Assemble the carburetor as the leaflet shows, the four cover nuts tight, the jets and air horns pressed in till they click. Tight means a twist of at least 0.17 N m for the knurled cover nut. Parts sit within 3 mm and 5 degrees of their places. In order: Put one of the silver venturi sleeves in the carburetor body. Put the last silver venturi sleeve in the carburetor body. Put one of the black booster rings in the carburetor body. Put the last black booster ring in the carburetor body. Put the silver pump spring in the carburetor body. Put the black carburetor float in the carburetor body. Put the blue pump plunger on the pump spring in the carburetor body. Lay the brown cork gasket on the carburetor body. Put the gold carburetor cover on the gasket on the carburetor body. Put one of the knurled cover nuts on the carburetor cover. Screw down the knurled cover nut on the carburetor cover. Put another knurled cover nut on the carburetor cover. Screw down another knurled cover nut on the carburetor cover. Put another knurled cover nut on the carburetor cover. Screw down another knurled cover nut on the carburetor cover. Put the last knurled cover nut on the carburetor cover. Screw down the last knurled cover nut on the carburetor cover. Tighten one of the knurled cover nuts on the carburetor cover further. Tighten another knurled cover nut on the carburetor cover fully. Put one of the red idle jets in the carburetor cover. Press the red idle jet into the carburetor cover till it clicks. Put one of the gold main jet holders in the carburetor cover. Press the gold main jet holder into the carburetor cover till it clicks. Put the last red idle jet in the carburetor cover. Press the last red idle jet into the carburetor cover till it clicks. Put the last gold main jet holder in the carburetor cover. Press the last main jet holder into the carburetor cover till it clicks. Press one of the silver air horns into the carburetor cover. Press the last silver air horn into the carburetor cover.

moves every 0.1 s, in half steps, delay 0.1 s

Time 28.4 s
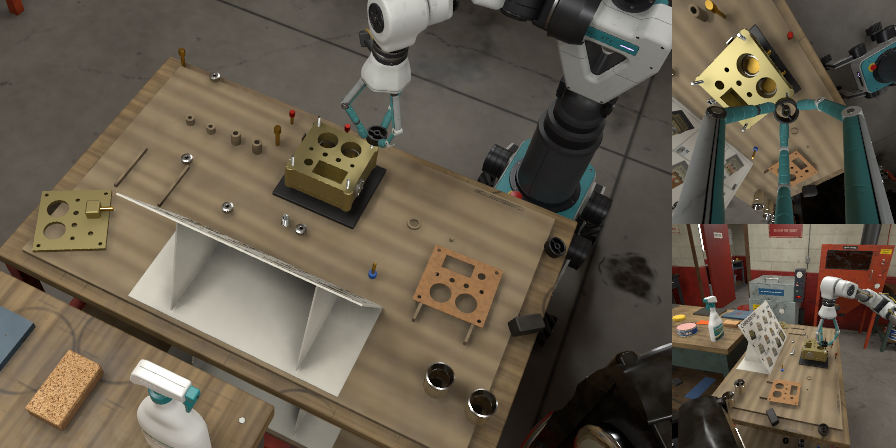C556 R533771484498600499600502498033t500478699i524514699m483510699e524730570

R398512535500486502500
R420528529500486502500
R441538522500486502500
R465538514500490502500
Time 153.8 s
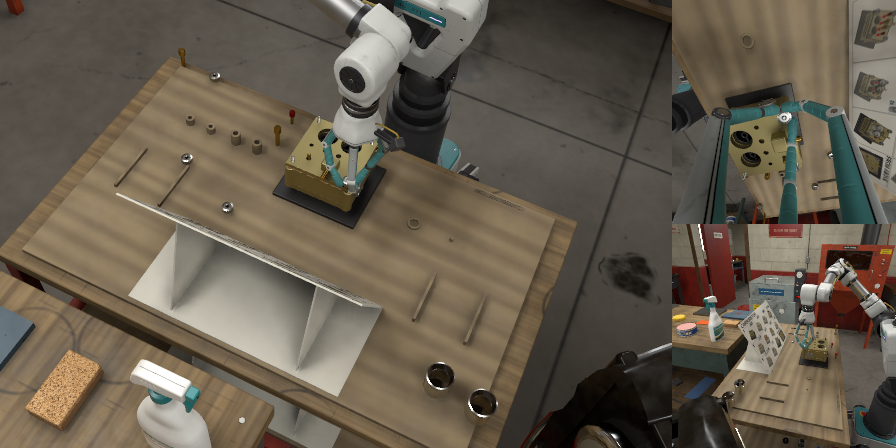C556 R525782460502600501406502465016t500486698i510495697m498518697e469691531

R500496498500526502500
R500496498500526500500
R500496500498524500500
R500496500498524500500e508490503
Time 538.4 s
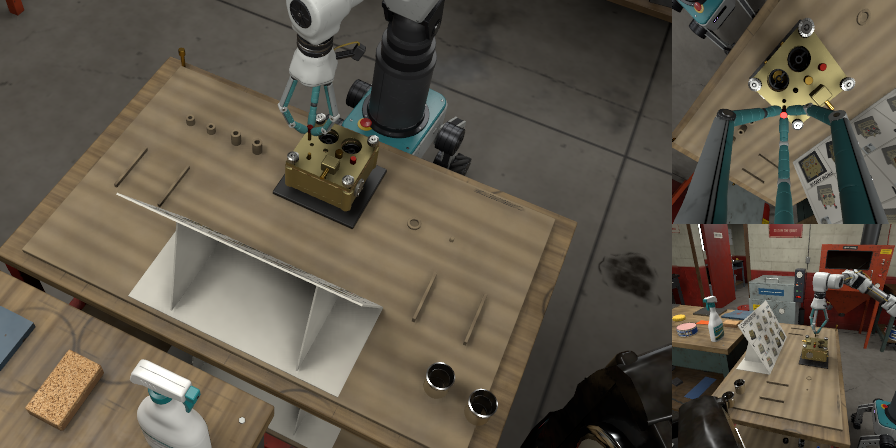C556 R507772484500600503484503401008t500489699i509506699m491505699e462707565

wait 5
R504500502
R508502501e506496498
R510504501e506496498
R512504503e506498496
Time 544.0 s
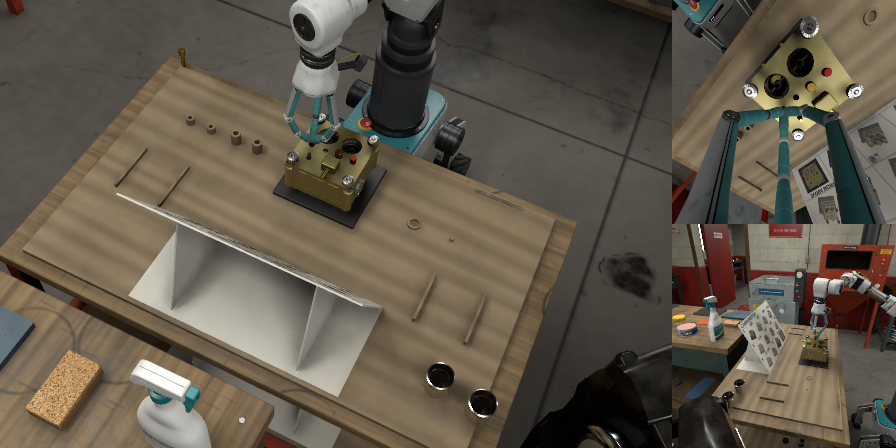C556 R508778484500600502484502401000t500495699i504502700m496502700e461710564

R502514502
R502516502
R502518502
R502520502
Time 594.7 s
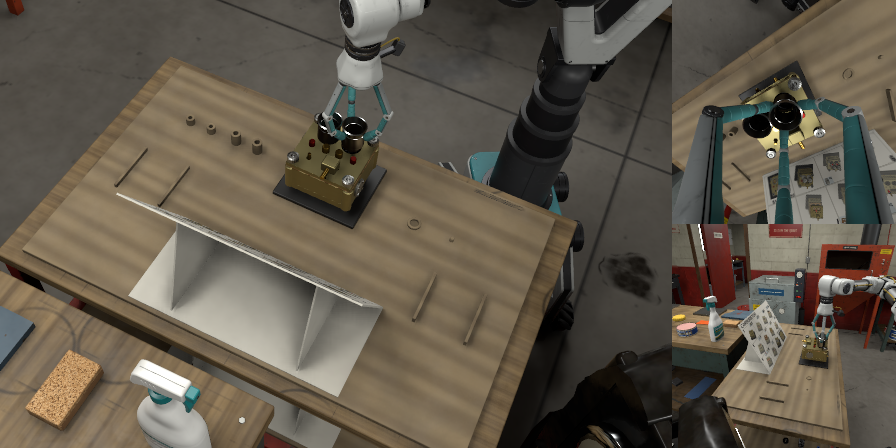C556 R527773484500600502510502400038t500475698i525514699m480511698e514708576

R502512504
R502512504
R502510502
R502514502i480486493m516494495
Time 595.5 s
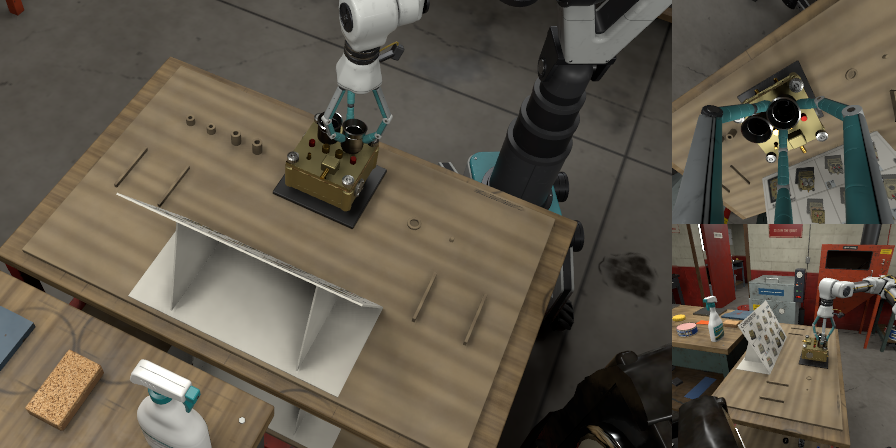C556 R527775484499600501510502400037t500473699i525513698m482509697e514707577

hold
Rt501515496i479487493m516495496
hold
hold
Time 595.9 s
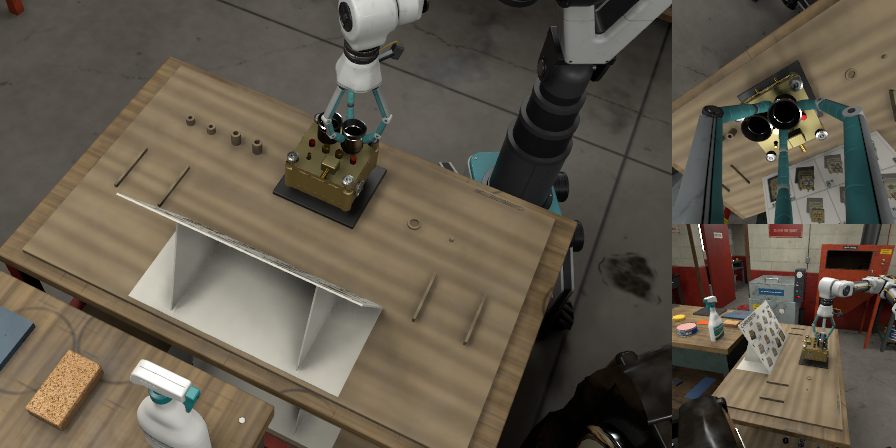C556 R527775484499600502510502400037t500474699i524514698m481510698e514707576

R504500500498500502500
R504502498
R504506498496500502500
R504508498i479486493m515495496
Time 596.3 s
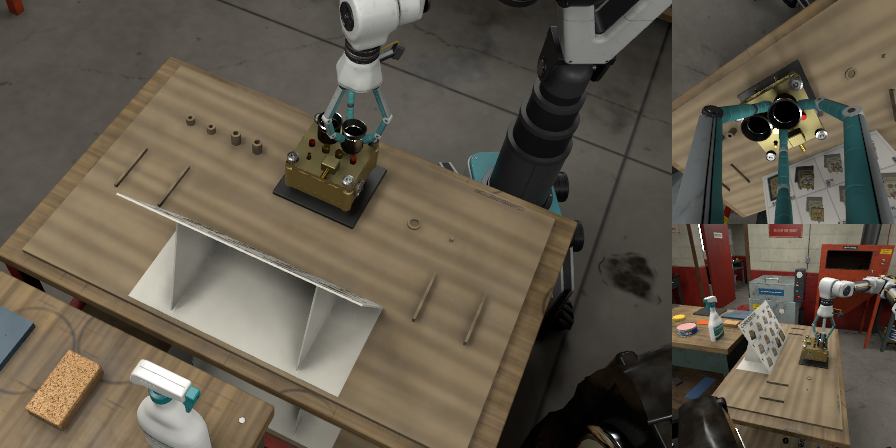C556 R527775484498600501510501400037t500474699i525513698m482510698e514707577

R502510498
R502512498
hold
Rt501516496m513497497
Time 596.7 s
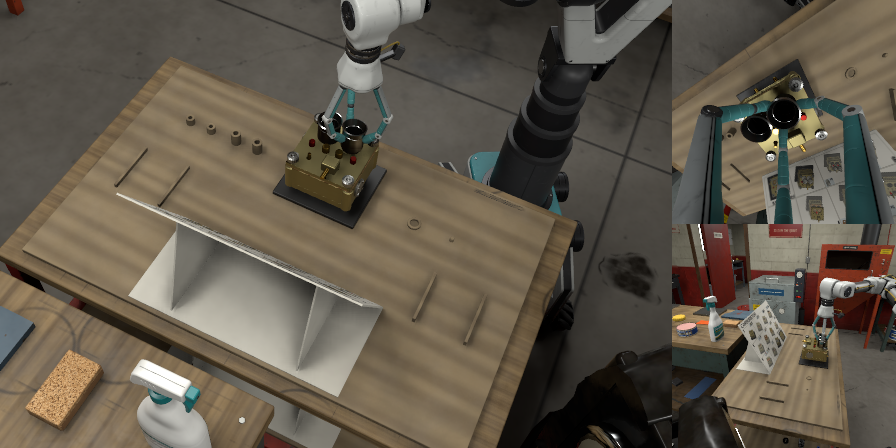C556 R527776484498600500510500400037t500473699i525512698m482509697e514707577

hold
hold
R500510498t501520494i475486492m517495496
R500512500t501524493i472483490m521493494
Ri471483490m521492494
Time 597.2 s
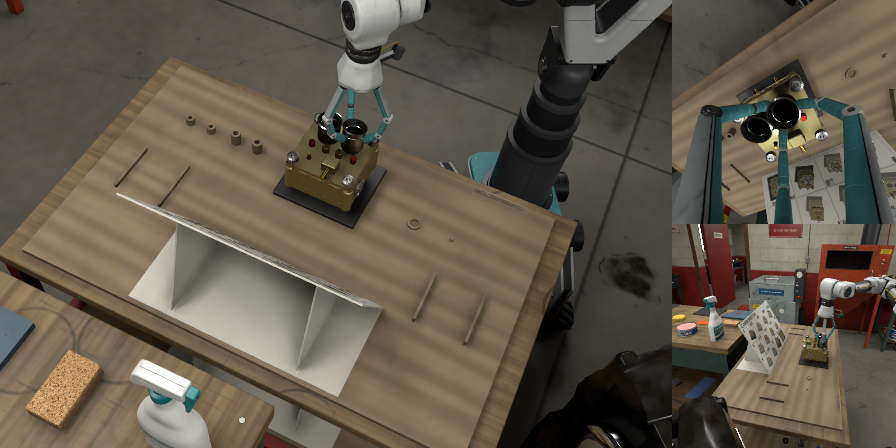C556 R527776485498600500510500400037t500473699i525512698m482509697e514707578

R502514500t501524493i470483489
R502516498t501523493i470482489
R502516498
Ri470485490m524488491
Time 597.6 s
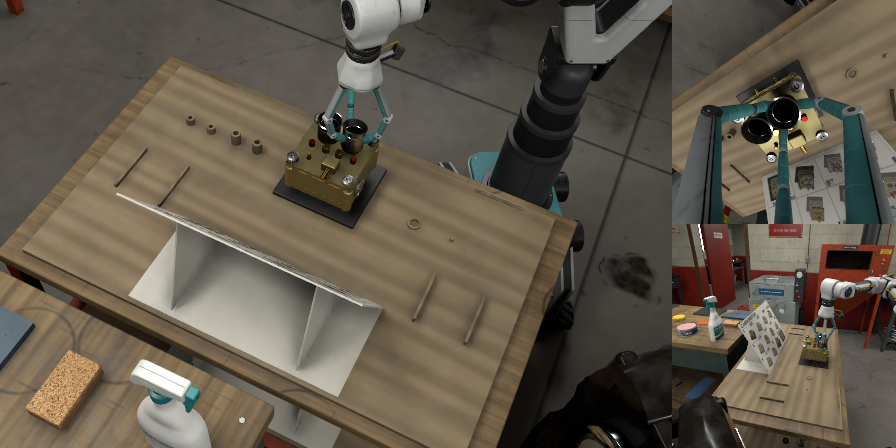C556 R527776485498600499510499400036t500473699i525512698m483508697e515707578

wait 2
R502508500
R502500500
R502500500504500500500
R502500500506500500500
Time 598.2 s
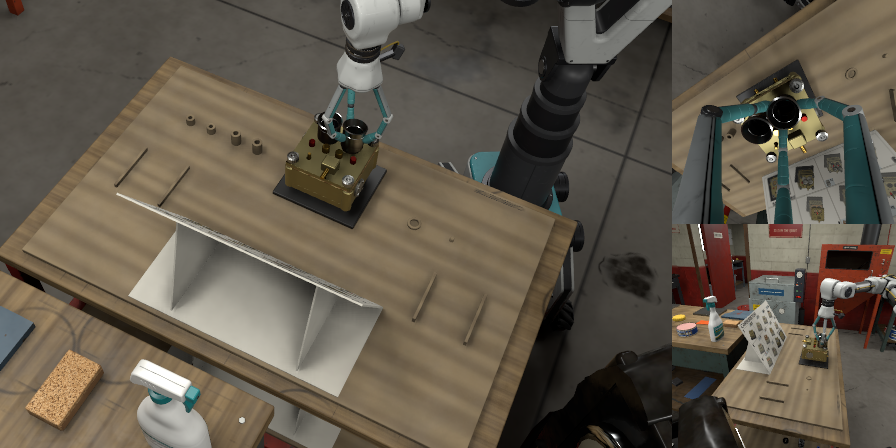C556 R527776485498600500510500400036t500473699i525512698m483508697e515707578

R502504498510500497500
R502504496512500495500
R500506494516500493500
R499508492516500493500
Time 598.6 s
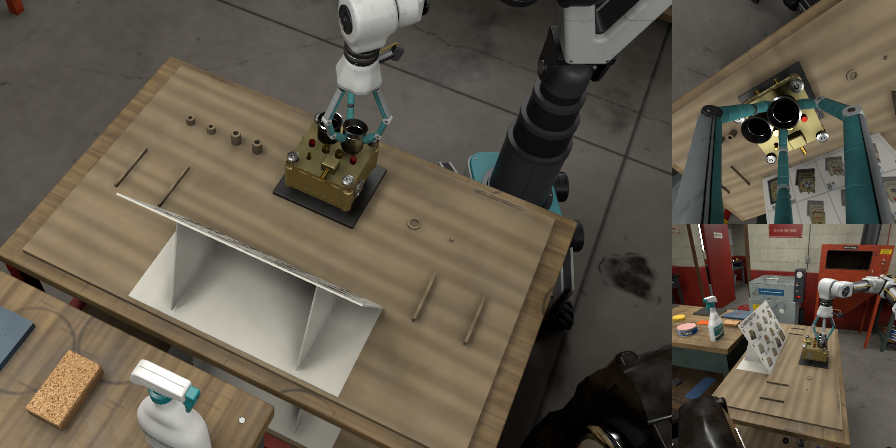C556 R527776485500600505510505401036t500473699i525513698m483508697e513707574

R500510494514500495500
R500512496
hold
hold
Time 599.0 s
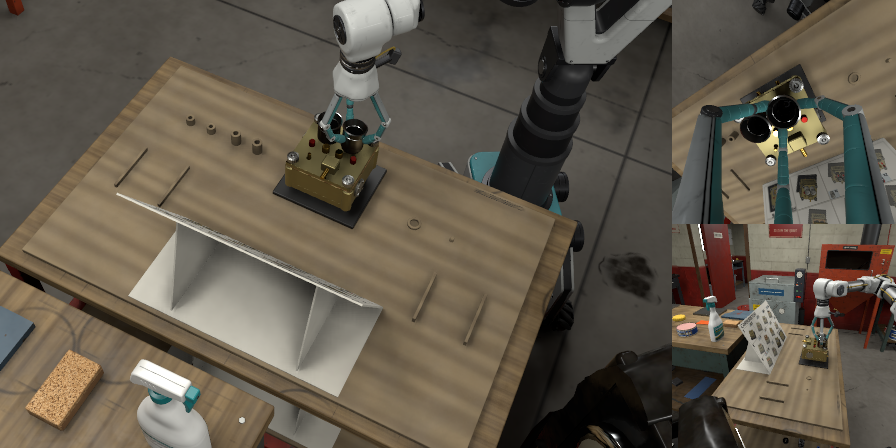C556 R527776484503599510510509401036t500473699i526512698m483508696e512707570

Rm522489493
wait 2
R500506500
R500502500
R502498500
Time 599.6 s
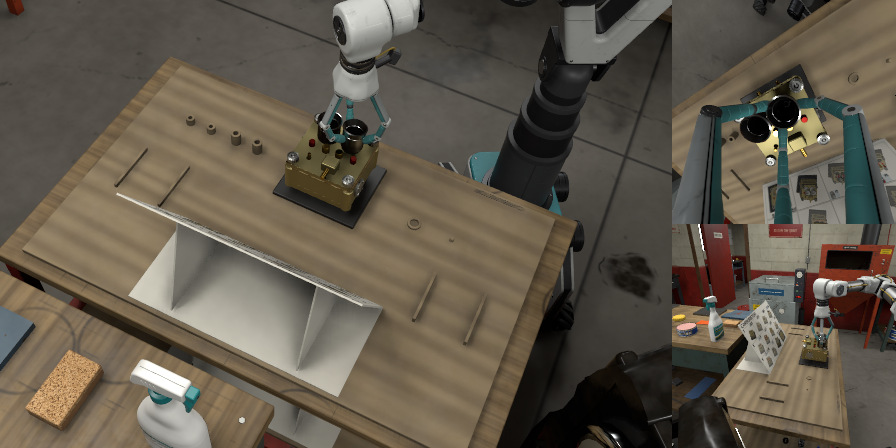C556 R527776484503599510510510401036t500473699i526512698m483508696e512707570

R502498502
R502498504
R502498506
Rm524488491
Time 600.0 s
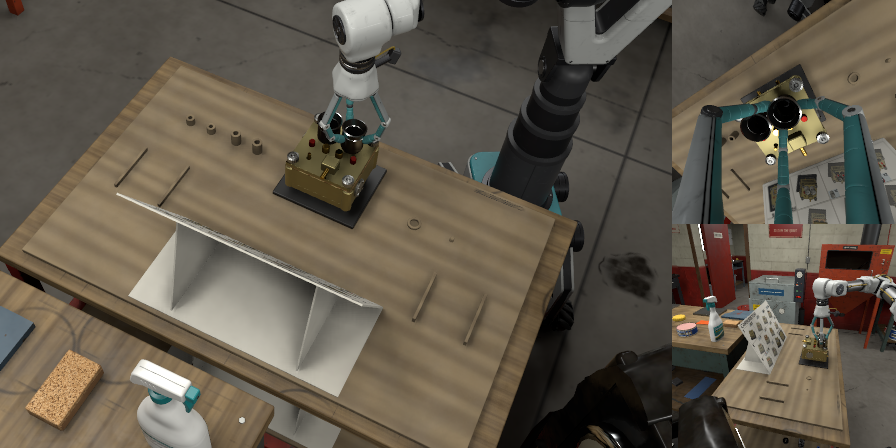C556 R527775484503599510510510401036t500474698i525513698m482509697e512707570

hold
Rt500520494i471481489m526486489
hold
hold
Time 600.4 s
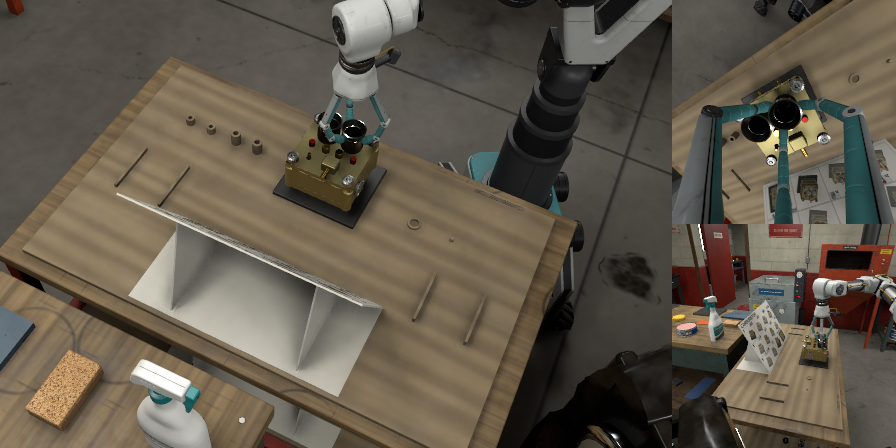C556 R527776484503599511510510401036t500475698i524514698m482509698e512707570

R502500502
R504502500
R502504500i471480489m527487489
R502504500
R502504502
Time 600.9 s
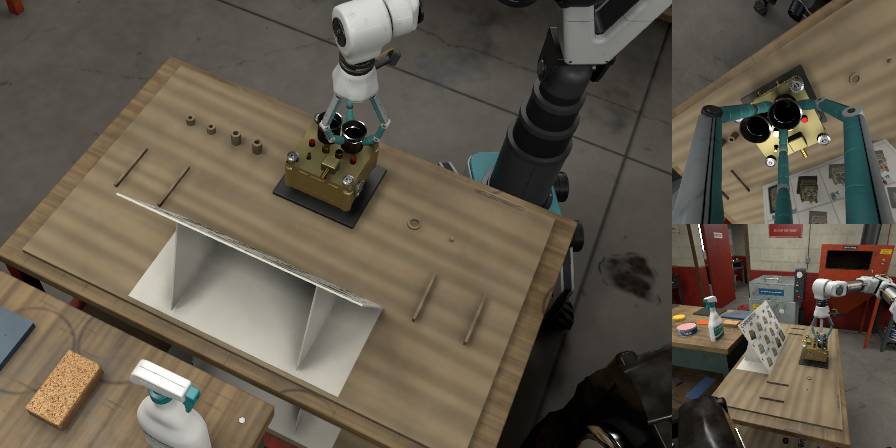C556 R526776484503599511510510401036t500474698i525514698m482509698e512707570

R502504502
R502506502
R502506502
hold
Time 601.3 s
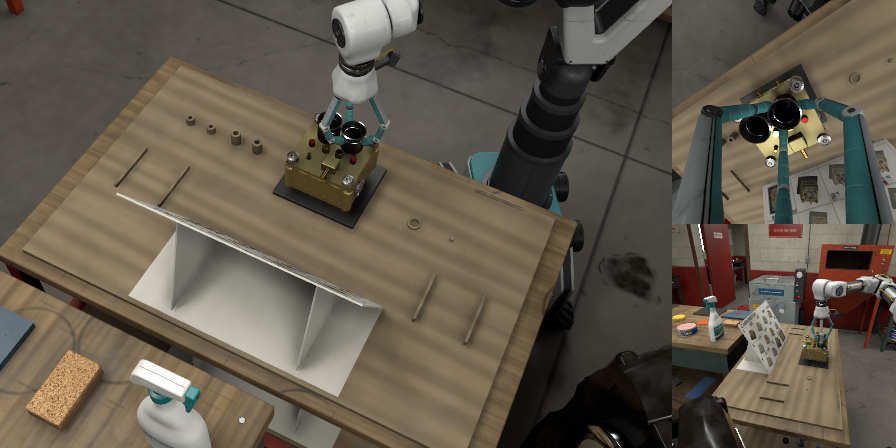C556 R526777484503599510510510401036t500474698i525513698m482509697e512707570

hold
R504502504498500502500t500516496i478485493m520491493
R506500504494500502500t500505499i492495498m507497498e503508514
R508498505492500505500t500499500i501500500m499500500e505506522
R510494505490500505500
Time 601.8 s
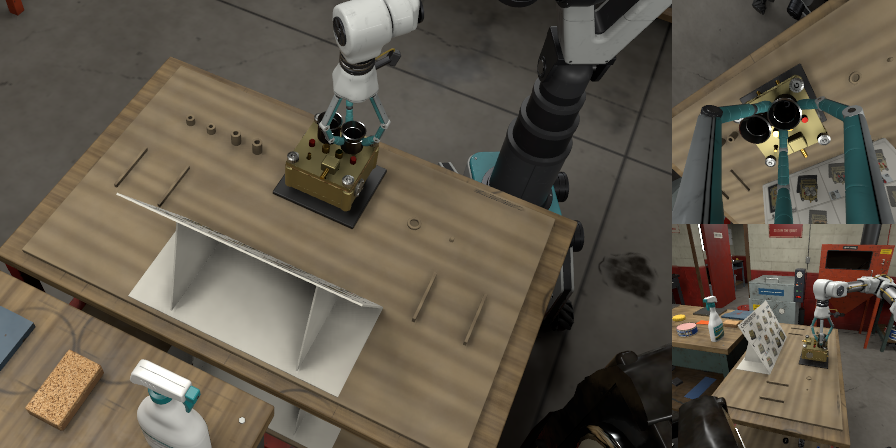C556 R527777484502600508510508401039t500473698i526514698m481510698e512707572

R510482505490500505500i501500500
R508468503490500503500t500500499m501500500
R504450502t500497500i503502500m499501500
R504434498496500502500t500489500i509506500m489508500
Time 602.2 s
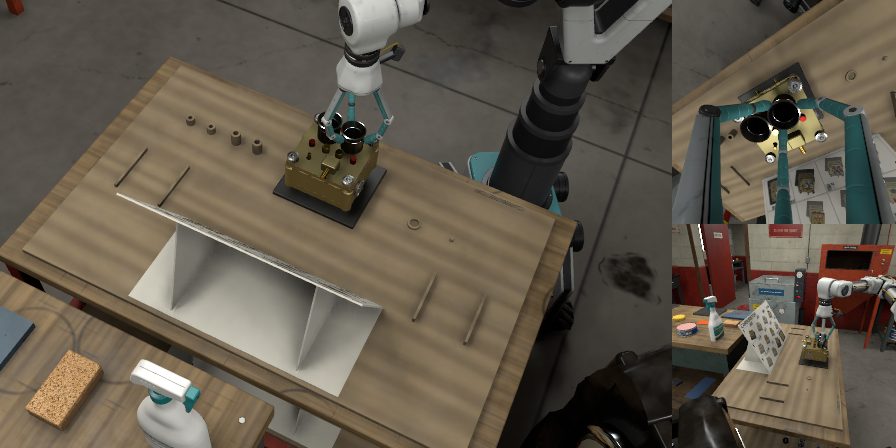C556 R527773484500600503510503401045t500470698i527514698m476511699e513707575

R509414483t500485501i509506501m485511500
R516396467t500490501m488509501
R521388451t500498501m496503501e483474425
R526392440e485462419
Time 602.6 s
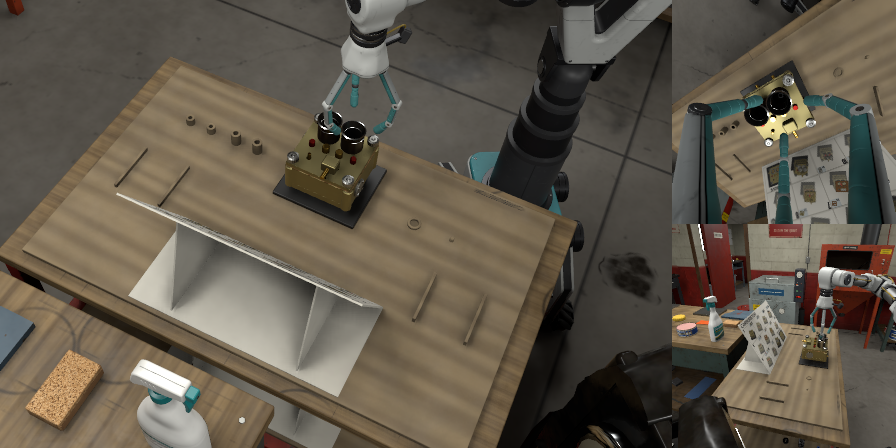C556 R529759480499600502510502401072t500457699i536520699m463522699e511707568

R523422454e492464438
R516454473
hold
hold
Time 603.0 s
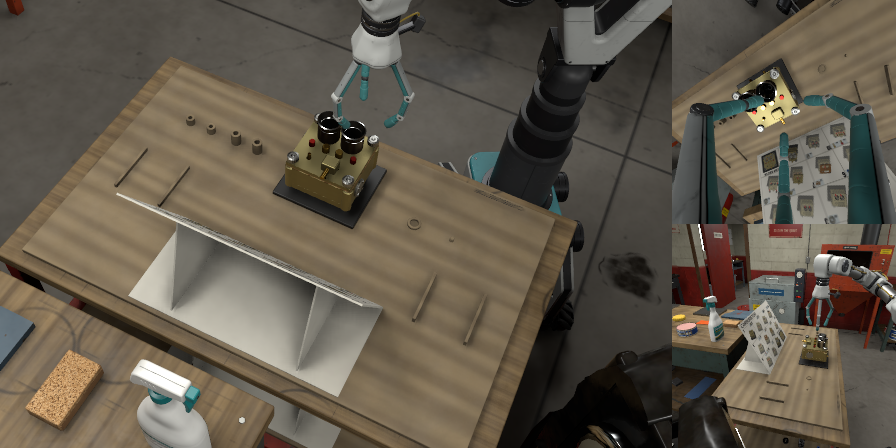C556 R531749474499600503510503401070t500458700i536520699m464521700e510702560

hold
hold
hold
hold
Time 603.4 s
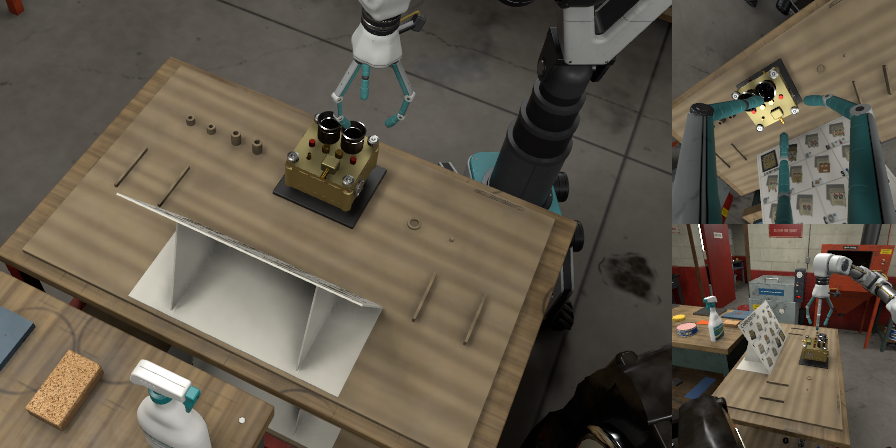C556 R531749474499600503510503401070t500458700i536520699m464521700e510702560

hold
hold
hold
hold
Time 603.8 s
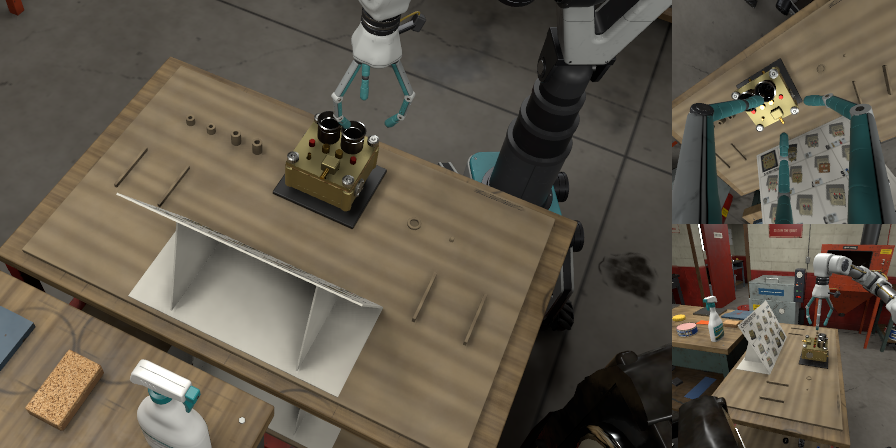C556 R531749474499600503510503401070t500458700i536520699m464521700e510702560

done
